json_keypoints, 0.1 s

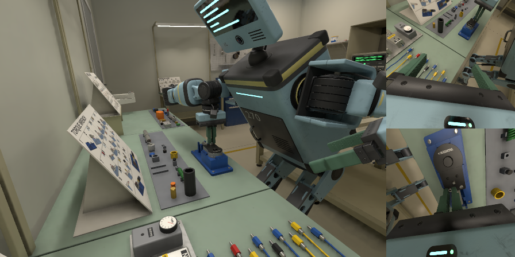R 317 -49 84, 0 -1 -100, 100 -6 0, 7. L 274 405 195, 34 -75 -58, -91 -41 0, 110. Base. Camera 631 651 368, -31 -91 -28, -94 34 -6
{"right": {"points": [317.4, -47.5, 203.9, 303.5, -48.2, 83.9, 330.3, -49.9, 83.8]}, "left": {"points": [233.7, 494.8, 264.0, 214.7, 378.8, 194.7, 333.4, 431.8, 195.3]}, "base": [0.0, 0.0, 0.000]}

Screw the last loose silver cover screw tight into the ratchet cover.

{"right": {"points": [314.6, -47.2, 203.4, 306.0, -43.9, 83.3, 323.9, -52.9, 83.5]}, "left": {"points": [233.7, 495.2, 264.0, 214.8, 379.1, 194.7, 333.4, 432.2, 195.3]}}
